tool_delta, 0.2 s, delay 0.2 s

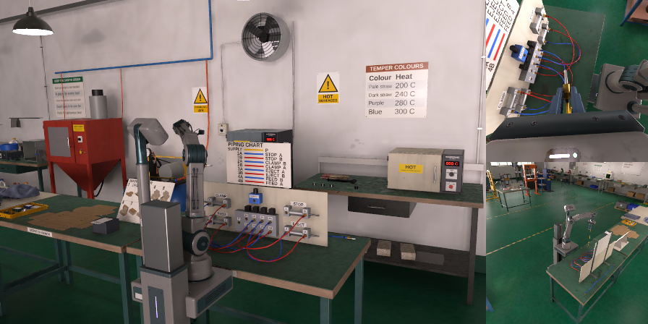R -220 331 2079, 49 87 -11, -21 0 -98, 14. Base. Camera 1625, 0 16 99, 100 3 0

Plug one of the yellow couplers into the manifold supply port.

R500500500500500500487 B500500500
